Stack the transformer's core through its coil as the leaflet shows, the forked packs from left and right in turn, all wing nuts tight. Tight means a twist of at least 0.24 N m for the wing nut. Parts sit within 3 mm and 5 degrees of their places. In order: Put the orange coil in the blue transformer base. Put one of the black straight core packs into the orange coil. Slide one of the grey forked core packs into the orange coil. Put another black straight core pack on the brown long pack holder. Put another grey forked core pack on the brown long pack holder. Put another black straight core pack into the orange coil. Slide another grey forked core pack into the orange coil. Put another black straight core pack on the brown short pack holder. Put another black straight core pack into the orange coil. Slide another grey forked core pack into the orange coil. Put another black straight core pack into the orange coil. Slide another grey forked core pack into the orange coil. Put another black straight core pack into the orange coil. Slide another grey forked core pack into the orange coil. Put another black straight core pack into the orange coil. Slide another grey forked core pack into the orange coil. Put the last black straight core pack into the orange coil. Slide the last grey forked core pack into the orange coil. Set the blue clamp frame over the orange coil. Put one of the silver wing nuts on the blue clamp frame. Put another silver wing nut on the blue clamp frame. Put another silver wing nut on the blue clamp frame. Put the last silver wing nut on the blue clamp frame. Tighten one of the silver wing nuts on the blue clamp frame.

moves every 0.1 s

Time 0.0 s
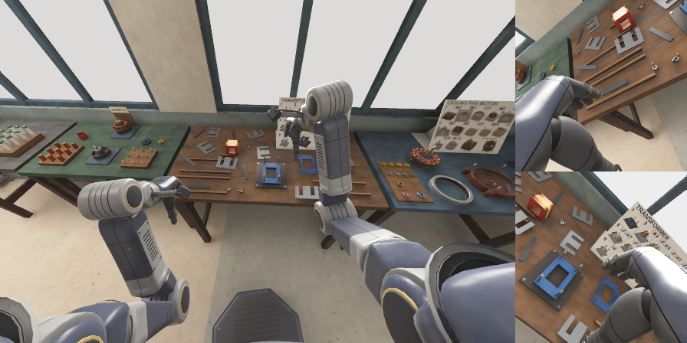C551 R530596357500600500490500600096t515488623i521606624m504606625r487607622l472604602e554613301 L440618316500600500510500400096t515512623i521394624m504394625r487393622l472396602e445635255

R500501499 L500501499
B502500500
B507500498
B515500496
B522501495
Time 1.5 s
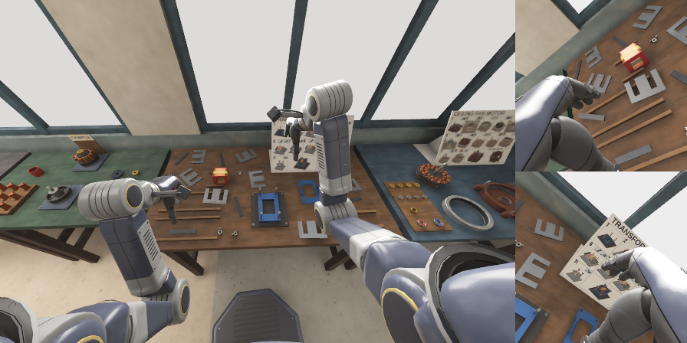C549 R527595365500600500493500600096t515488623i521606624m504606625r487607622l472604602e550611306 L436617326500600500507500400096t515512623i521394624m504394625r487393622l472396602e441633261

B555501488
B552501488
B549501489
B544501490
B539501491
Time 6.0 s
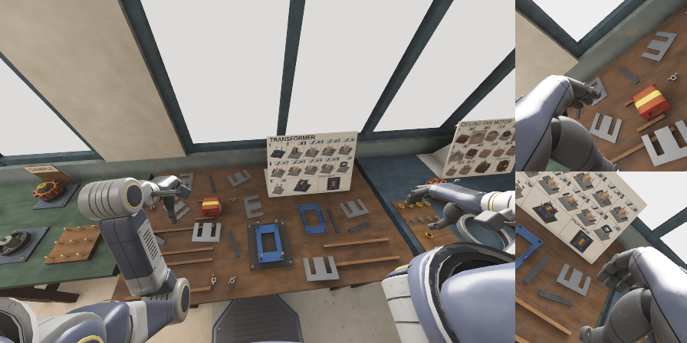C550 R616605305500600500482500598060t515509624i521584625m504584625r488585622l472587609e598615241 L440611317500600500510500401096t515512623i521394624m504394625r487393622l472396602e446628256

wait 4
R498501498
hold
hold
hold
Ri500501500m500499500
Rt500495501i498506501m500489497r500493499l500498500
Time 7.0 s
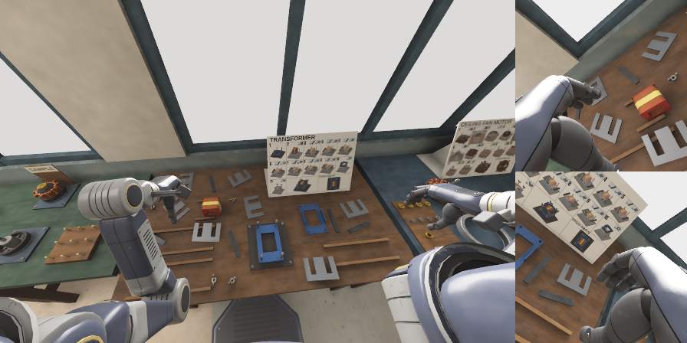C550 R616605305500600500482500598060t514509624i521585626m504584625r488585622l472587609e598615241 L440611317500600500510500401096t515512623i521394624m504394625r487393622l472396602e446628256

Rt500487501i496514501m501468479r501473489l502482499
Rt500482499i495517499m502463461r502457465l505462487
Rt501484498i496513497m502474457r502465450l506455462
R499500499500499500500m501490471r502484458l504473454
Rr501498479l501492466
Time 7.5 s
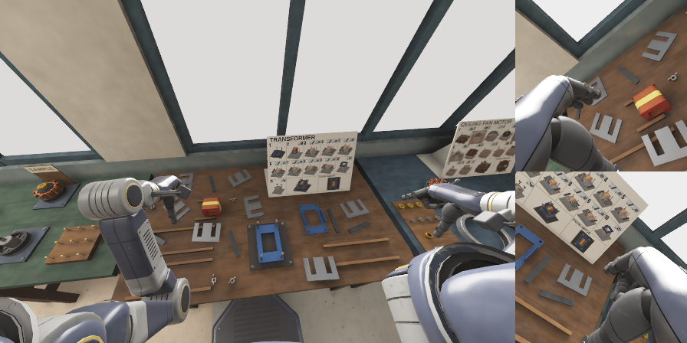C550 R616605305500600500482500598070t515488623i515603625m506544577r490540569l479538568e598615241 L440611317500600500510500401096t515512623i521394624m504394625r487393622l472396602e446628256

Ri500503499m500500496l500501488
Rr500500498l501500498
Rm500500499l501500498 L501504503t500496501i500505501m500505500r500505500l500503502
L503511510
L506518517i500506501m500505500r500505500l500503502
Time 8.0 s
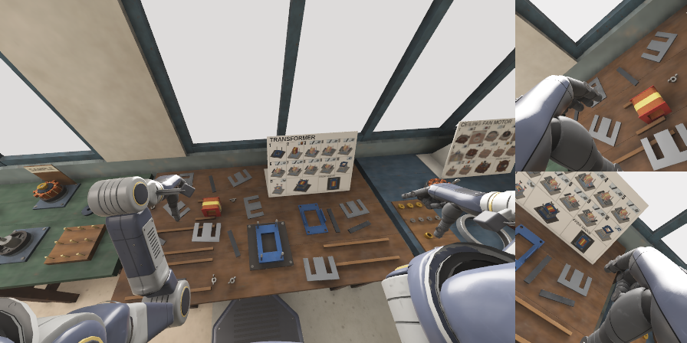C550 R616605305500600500481500598072t515488623i515605624m506543574r490540566l479539560e598615241 L442614321500600500510500401095t515508624i521399625m504398625r488398622l472398604e447628255

Rl500500499 L508523522500501500500t500494500i500505500m500505500r500505500l500504502
L509526525t500496500i500502500m500501500r500505500l500504502
L509526526501501500500t500489502i500504501m500503500
L509525526t500499500i500501500m500503500l501500500
L509526526501501500500t500491501i500505500l501500500
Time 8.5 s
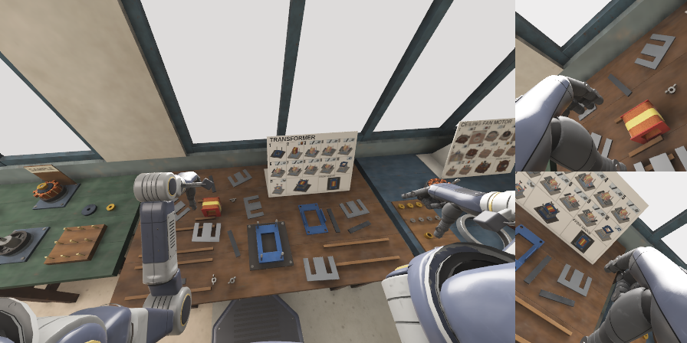C550 R616605305500600500481500598072t515488623i515605624m506543574r490540566l479539560e598615241 L447628335500600499508499400081t515500625i521405626m504403625r488403622l472402606e448629252

L507528525t500485500i500508500m500504500
L505530522t500503499i500498499m499500500
L504530516m500499500l500501500
L503531508i500494500
L501528502i500498500
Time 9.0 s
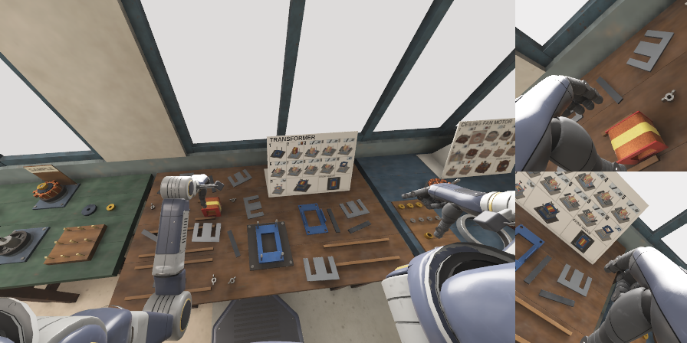C550 R616605305500600500481500598072t515488623i515605624m506543574r490540566l479539560e598615241 L450644344500600499508499400083t515502624i521403625m504404625r488403622l473403606e448629250

L500520501l500501501
L499512500
L499506500l500501501
Ll500499500
hold
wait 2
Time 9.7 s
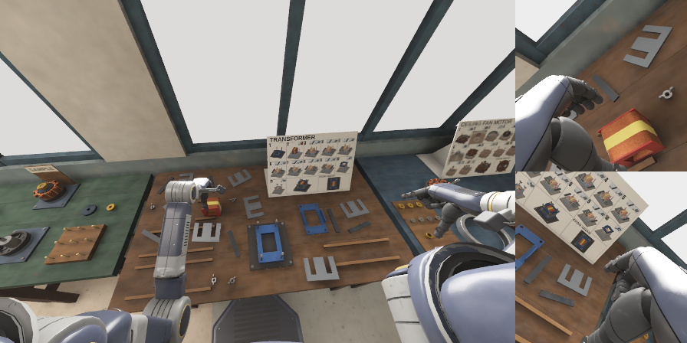C550 R616605305500600500481500598072t515488623i515605624m506543574r490540566l479539560e598615241 L450648345500600500508500400084t515502624i521404625m504404625r488403622l473404607e448630248

hold
L498501498
hold
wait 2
L500505499t500496500i500502500m500501500r500504500l500502501
L500510498t500486501i500507501m500504500
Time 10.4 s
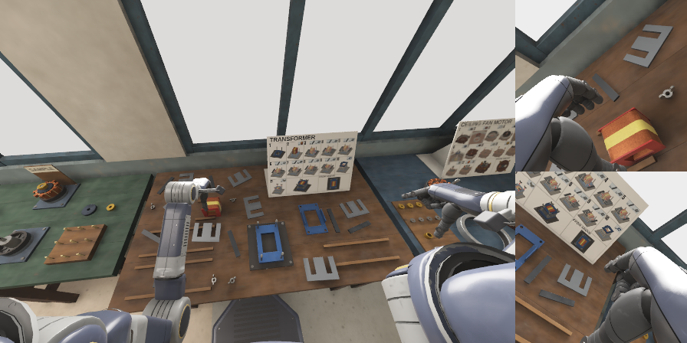C550 R616605305500600500481500598072t515488623i515605624m506543574r490540566l479539560e598615241 L450649345500600500508500400083t515502624i521404625m504404625r488404622l473405607e448630248

L500514498t500495500i500502500m500501500
L500515499500500499500t500486500i500508500m500505500
L500516499t500505500i500499500m500502500
L499516499i500499500
L499515499
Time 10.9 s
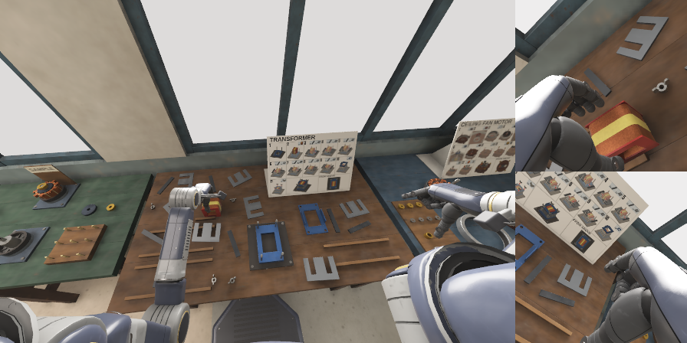C550 R616605305500600500481500598072t515488623i515605624m506543574r490540566l479539560e598615241 L450657344500600499508499400072t515495625i521409626m504408625r488407622l473406607e448630245

L500514499
L500510499
L499507500
hold
L499501499
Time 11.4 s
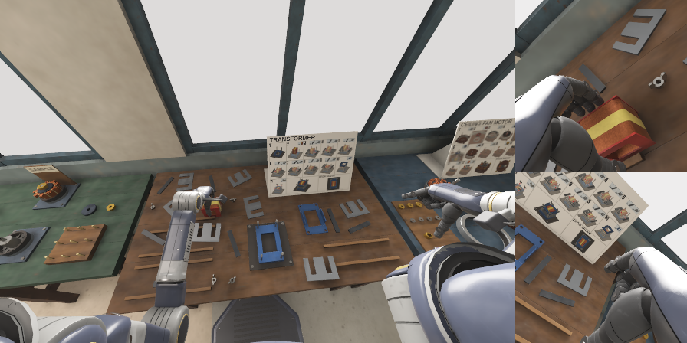C550 R616605305500600500481500598072t515488623i515605624m506543574r490540566l479539560e598615241 L450662345500600499508499400075t515498625i521408626m504408625r488407622l473406607e448630243

hold
hold
Lt500498500i500503500m500504500r500504500l500504501
Lt500490500i500511500m500512500r500512500l500511502
Li500511500m500512500r500512500l500511501
Lt500490500i500511500m500510500r500511500l500506500
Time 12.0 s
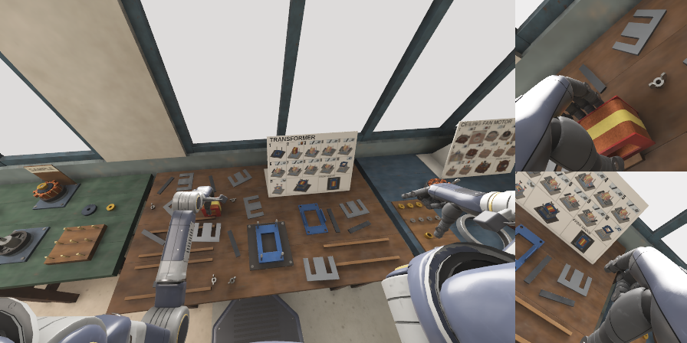C550 R616605305500600500481500598072t515488623i515605624m506543574r490540566l479539560e598615241 L450661345500600500508500400059t515491625i521416626m504417625r488417622l473416609e448630243

Lt500501500i500499500m500501500r500501500l500503500
Lt500495500i500502500m500501500r500501500
Lt501481497i500509499m500504499r500503500
Lt502467493i499517498m500509498r500505499
Lt502469492i499518497r500506499
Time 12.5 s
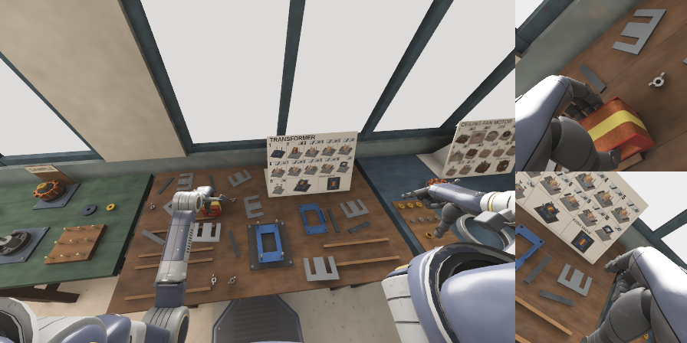C550 R616605305500600500481500598072t515488623i515605624m506543574r490540566l479539560e598615241 L450661344500600500508500400050t515484624i520420625m504419625r487420621l473419609e448630243

Lt502467491i499522496m500515497l500504500
Lt502470492i500521496m500514497l500507500
Lt502473494i500519497m500513498r500505500
Lt502477495i500515498m501510498r500504500
Lt501481497i500513499m501509499
Lt501485498i500510499m500507499r501503500
Lt500483497i500511498
Lt501471493i500517497m500511497r500504499
Lt502463490i499521496m500513497r500505499
hold
Lt503463489i499522496m501514497l500501500
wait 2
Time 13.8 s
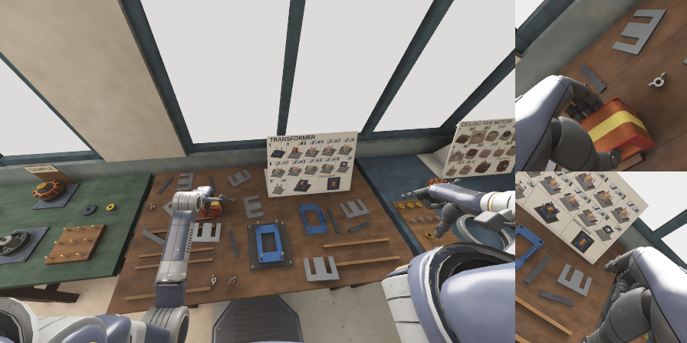C550 R616605305500600500481500598072t515488623i515605624m506543574r490540566l479539560e598615241 L450661344500600500508500400049t516485624i520421625m504421626r487421622l473427609e448630243

L500493499
L500484499
L503473500501502500500
L506468498501504500500
L511468495501507500500
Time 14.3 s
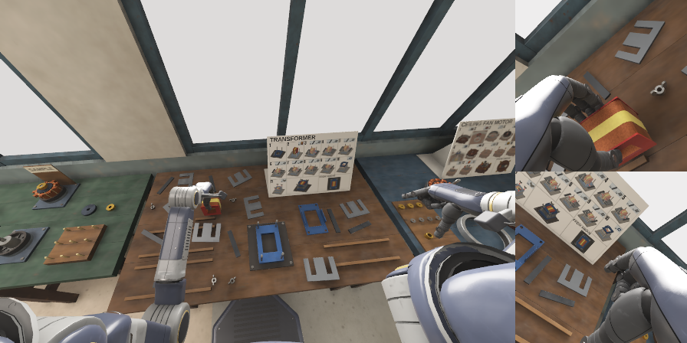C550 R616605305500600500481500598072t515488623i515605624m506543574r490540566l479539560e599615241 L452653344500600500505500400049t517485625i520421626m504421626r487421622l473427609e448630245

L514474493500510500500t501463489i500523495r500505499
L516485490500514500500
L516494486500516500500
L516498483500517500500
L516498483500517500500
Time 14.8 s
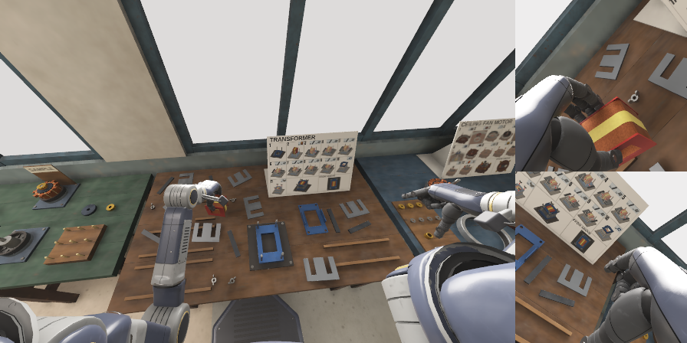C550 R616605305500600500481500598072t515488623i515605624m506543574r490540566l479539560e598615241 L460646338500600500479500402049t516485625i521421626m504421626r487421621l473427609e448630244

L516498484500517499500
L516498484500516499500t500463489
L517498483500516500500
L518498483500517500500
L517498483500517500500
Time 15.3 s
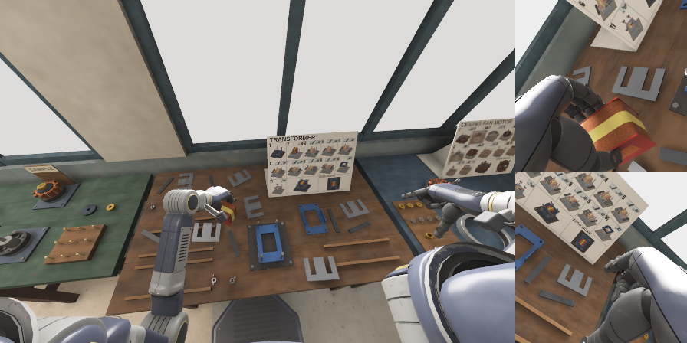C550 R616605305500600500481500598072t515488623i515605624m506543574r490540566l479539560e598615241 L470646330500600500449500414049t516485625i521421626m504421626r487421621l473427609e448631240

L517499483500517500500
L517498484500517499500
L516497484500516499500
L516497483500516500500
L517498483500517500500
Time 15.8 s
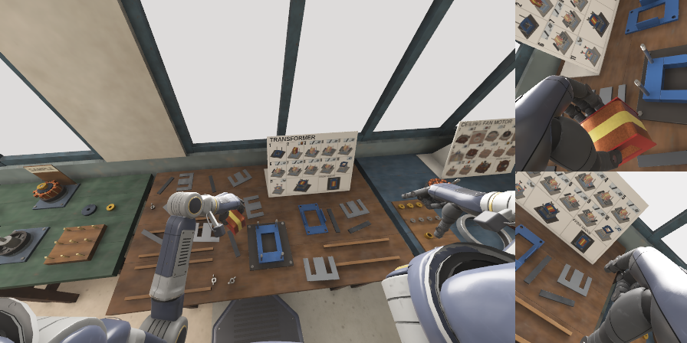C550 R616605305500600500481500598072t515488623i515605624m506543574r490540566l479539560e598615241 L480646321500600500425500434049t516485625i521421626m504421626r487421621l473427609e448631239

L517498483500517500500
L516499483500516500500t499463489m500514496r501505500
L516499483500516500500
L517499484500517499500
L519499485500516499500
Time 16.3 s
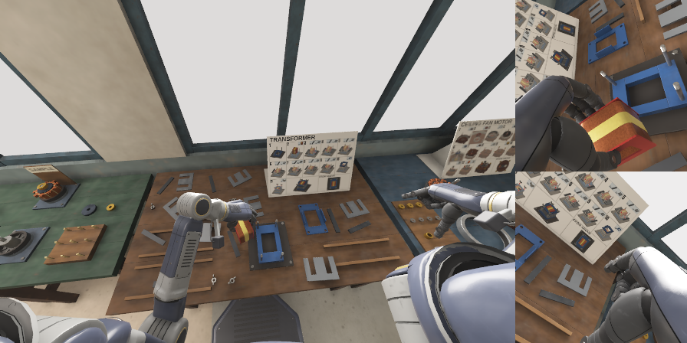C550 R616605305500600500481500598072t515488623i515605624m506543574r490540566l479539560e598615241 L489646312500600500408500462049t515485624i521421626m504421626r488421622l473427609e447631240

L521500486500514500500
L525501490500511500500
L529502495500508500500
L530502497500507500500
L528502496500507499500
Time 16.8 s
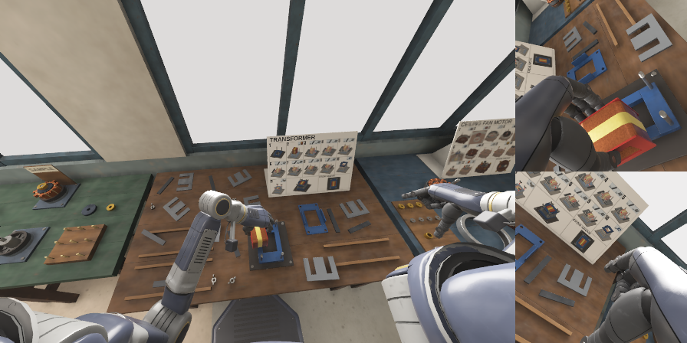C550 R616605305500600500482500598072t515488623i515605624m506543574r490540566l479539560e598615241 L504648308499600500402499481049t514485624i521421626m504421626r488421622l473427609e448630245

L525502497500507499500
L520504497500505500500
L511506499
L503508499500501499500
L499505499
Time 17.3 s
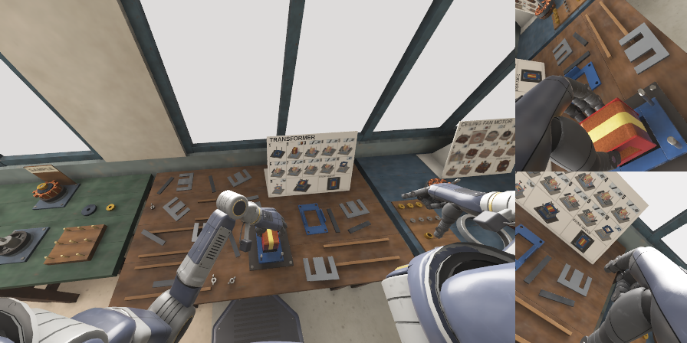C550 R615605305500600500481500598072t515488623i515605624m506543574r490540566l479539560e598615241 L513651308500600500401500489049t514485624i521421626m504421626r488421622l473427609e449630248

Lt502463489i500522495r500506499
hold
hold
hold
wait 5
L500500499501501500500
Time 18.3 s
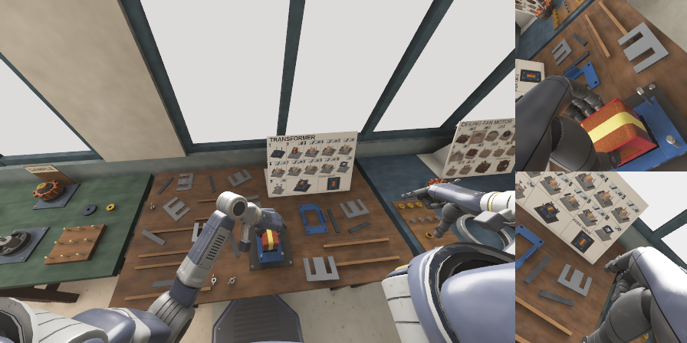C550 R615605305500600500481500598072t515488623i515605624m506543574r490540566l479539560e598615241 L513652308500600500401500489049t514486624i521421625m504421626r488421622l473427609e449630248

L500501498t503462489
L499502498500501500500
L499502499
L499502499
L500503499
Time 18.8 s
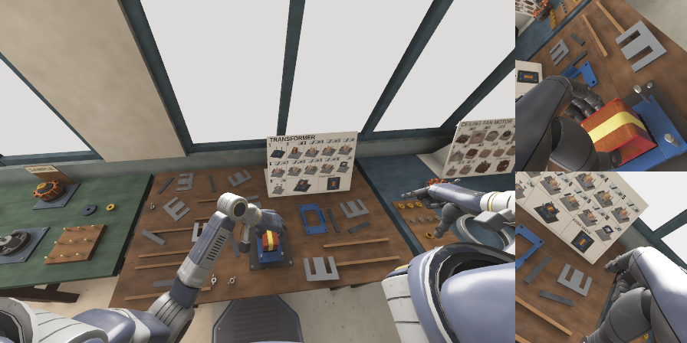C550 R615605305500600500481500598072t515488623i515605624m506543574r490540566l479539560e598615241 L513654308500600500400500491049t515486625i521421625m504421626r488421622l473427609e449630247

L500503499
L499503499
L499504498
L499498499
L499496498
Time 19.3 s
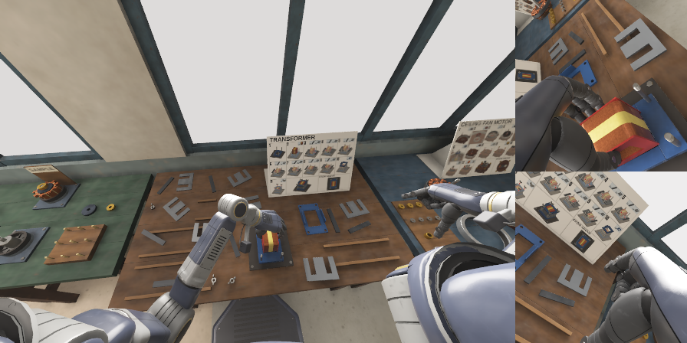C550 R615605305500600500481500598072t515488623i515605624m506543574r490540566l479539560e598615241 L513655308500600500400500491049t515486624i521422625m504421626r487421622l473427609e449630247

hold
hold
hold
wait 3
L499498499500501500500
L499498500
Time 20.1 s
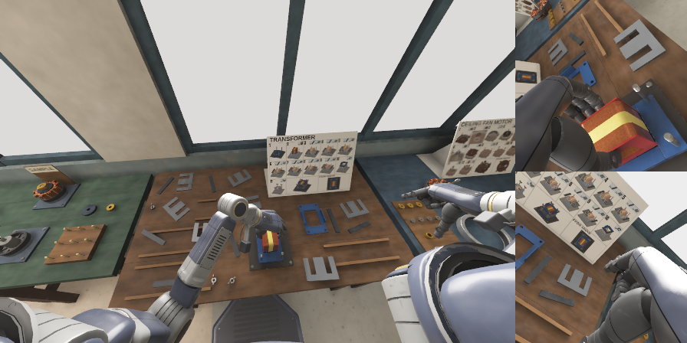C550 R615605305500600500481500598072t515488623i515605624m506543574r490540566l479539560e598615241 L513655308500600500400500492049t515486625i521422625m504421626r488421622l473427609e449630247

L499499500
L499500500
L499501499
L499503498
L499504498
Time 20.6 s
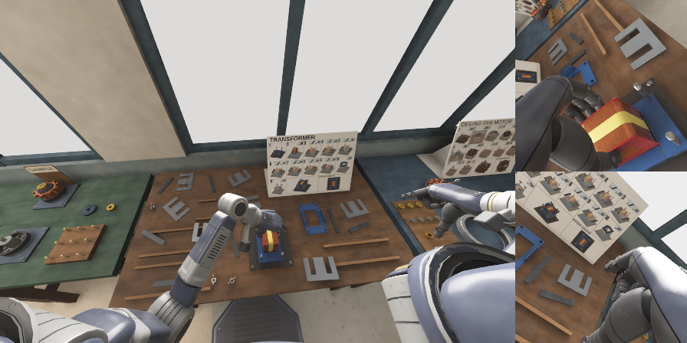C550 R615605305500600500481500598072t515488623i515605624m506543574r490540566l479539560e598615241 L513656308500600500400500491049t515486624i521422625m504421626r487421622l473427609e449630248

L499505497
L499497498
hold
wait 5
L499498499
L499498500
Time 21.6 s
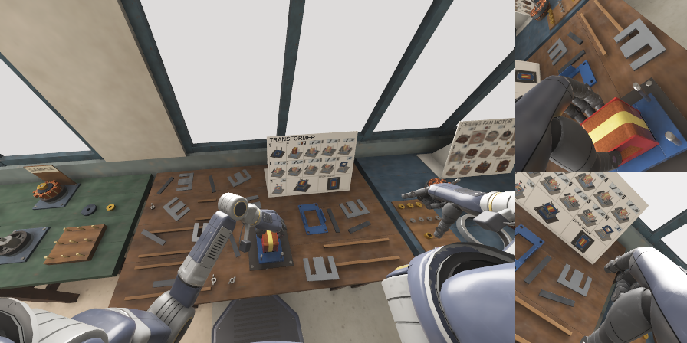C550 R615605305500600500481500598072t515488623i515605624m506543574r490540566l479539560e598615241 L513655308500600499400500492049t515486625i522422625m504421626r488421622l473427609e449630248

hold
L499498500501500500500
L499499500502500500500
L499501499503500500500
L500502497503500500500
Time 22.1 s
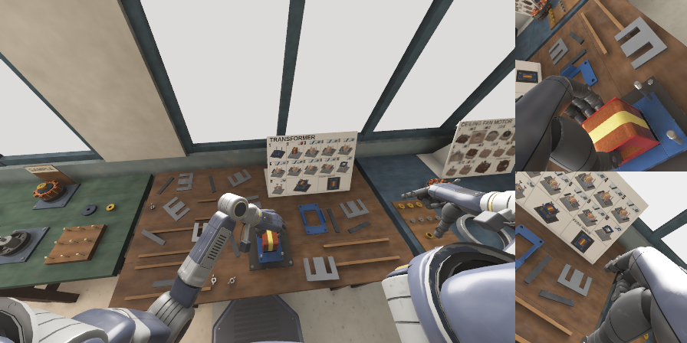C550 R615605305500600500481500598072t515488623i515605624m506543574r490540566l479539560e598615241 L513655309500600502400500492049t515486624i522422625m504421626r487421622l473427609e449630247

L500503496503500500500
L499504496
L499505496502500500500
L499498499500500500500
L499497498500500500500
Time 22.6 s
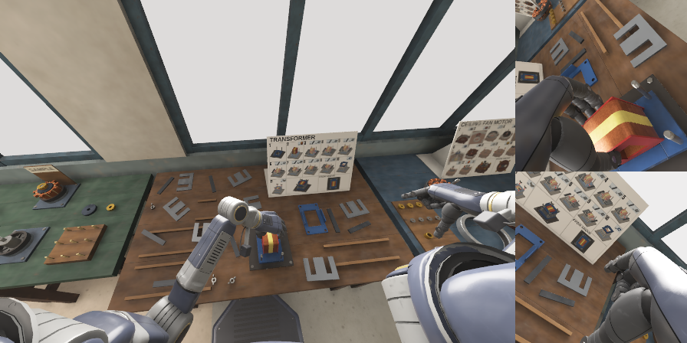C550 R616605305500600500481500598072t515488623i515605624m506543574r490540566l479539560e598615241 L513656308500600504400500492049t515486625i522422625m504421626r487421622l473427609e449630246

hold
hold
hold
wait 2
L499496498501500500500
L499494498
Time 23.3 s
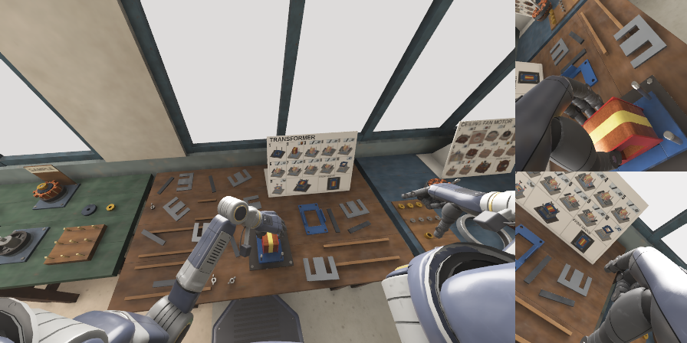C550 R615605305500600500481500598072t515488623i515605624m506543574r490540566l479539560e598615241 L513656308499600505400500492049t516486625i522422625m504421626r488422622l473427609e448630245

L499492499
L499491499
L499493499
hold
L500497499
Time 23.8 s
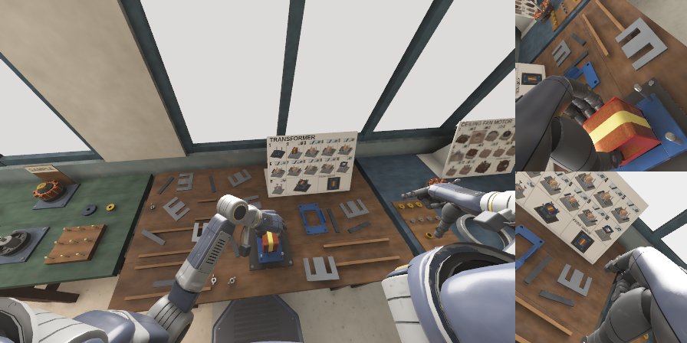C550 R615605305500600500481500598072t515488623i515605624m506543574r490540566l479539560e598615241 L513653308500600505400500492049t516486625i522422625m504422626r488422622l473427609e449630246

hold
hold
L500498499502501500500
L500498500503502500500
L500499500503501500500
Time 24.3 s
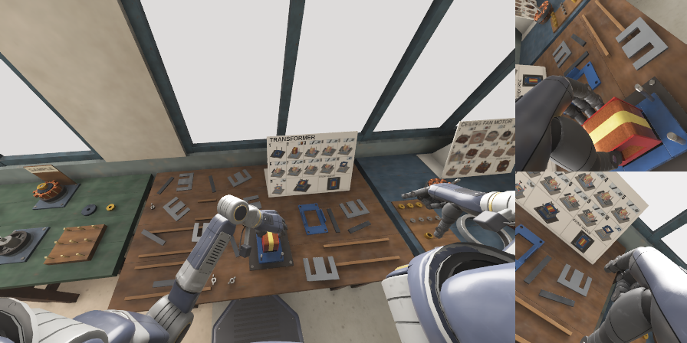C550 R615605305500600500481500598072t515488623i515605624m506543574r490540566l479539560e598615241 L513653308499600508400500493049t516486625i522422625m504422626r488422622l473427609e449630246

L499500500
L499500499
L499500499
L500500498
L500501498
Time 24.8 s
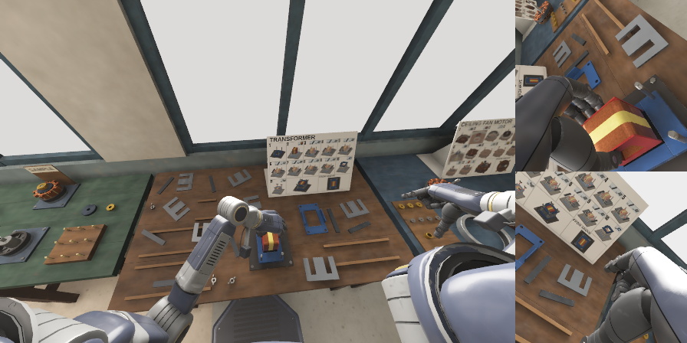C550 R615605305500600500481500598072t515488623i515605624m506543574r490540566l479539560e598615241 L513654308499600509400500493049t516486625i522422625m504422626r488422622l473427609e448630245

hold
L499500499
L498501499
L498501499
L499498499
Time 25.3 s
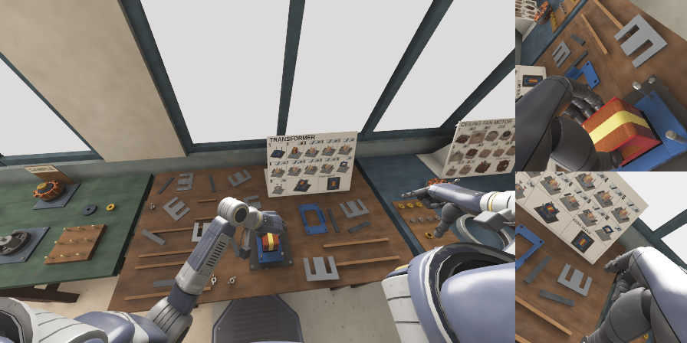C550 R615605305500600500481500598072t515488623i515605624m506543574r490540566l479539560e598615241 L513655308500600509400500493049t516486625i522422625m504422625r488422621l473427609e448630245

hold
hold
Li498521496m501514496r501505499
hold
hold
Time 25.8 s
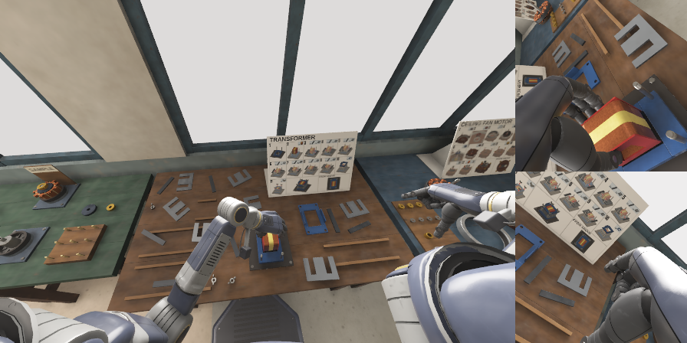C550 R615605305500600500481500598072t515488623i515605624m506543574r490540566l479539560e598615241 L513655308499600509400500493049t516486625i521421625m504422625r488422621l473427609e448630245

L499498500
L498498499
hold
hold
L499499499
L499500499
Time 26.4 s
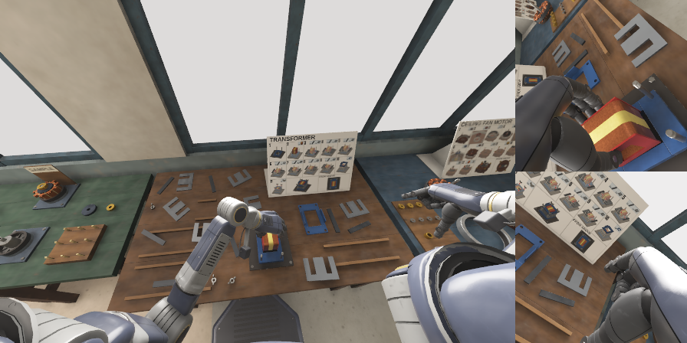C550 R615605305500600500481500598072t515488623i515605624m506543574r490540566l479539560e598615241 L513655308499600509400500493049t516486625i520421626m504422625r488422621l473427609e448630245

L499501498
L499502498
L499498499
hold
hold
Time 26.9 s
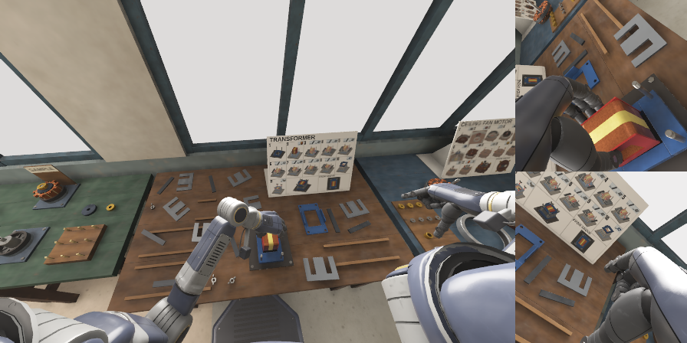C550 R615605305500600500481500598072t515488623i515605624m506543574r490540566l479539560e598615241 L513655308499600509400500493049t516486625i520421626m504422625r488422621l473427609e448630245

Lt500462489
L499498499
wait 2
L499498499500501500500
hold
L500497498500501500500
